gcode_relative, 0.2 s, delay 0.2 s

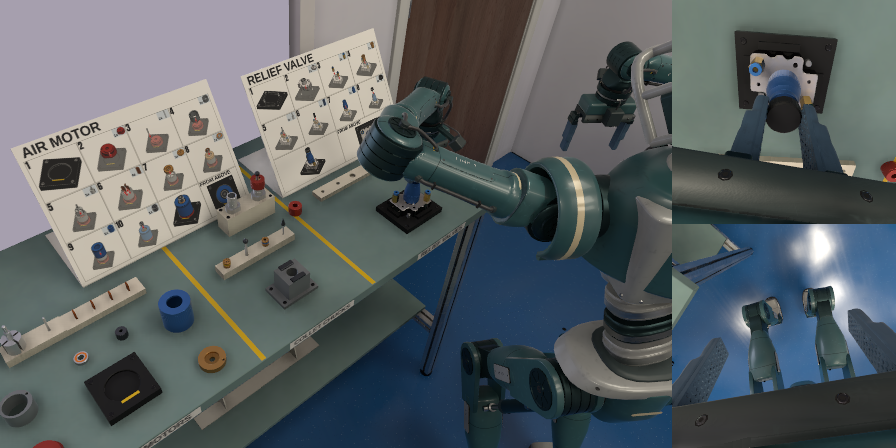R 351 -27 182, 0 0 -100, 0 -100 0, 110. L 342 374 116, 0 0 -100, -45 90 0, 29. Base. Camera -625 710 920, 71 -12 -70, -11 -99 5

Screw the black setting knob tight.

T2 G91 G1 X0.4 Y0.3 Z0.9 A-0.5 B0.3 C-22.1 S24.1
